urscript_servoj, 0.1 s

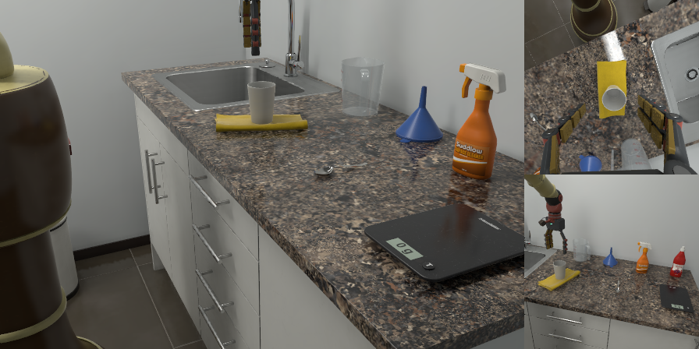R joints 6 23 24 79 0 53 14, 674 -62 211, 1 0 -100, 34 94 0, 103. Torso joints 355. Camera 128 -1303 448, 38 83 -40, 91 -42 -1
servoj([0.0987, 0.4011, 0.4267, 1.3749, 0.0042, 0.9257, 0.2479])
rq_move(55)
set_torso([0.355])

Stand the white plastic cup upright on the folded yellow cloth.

halt
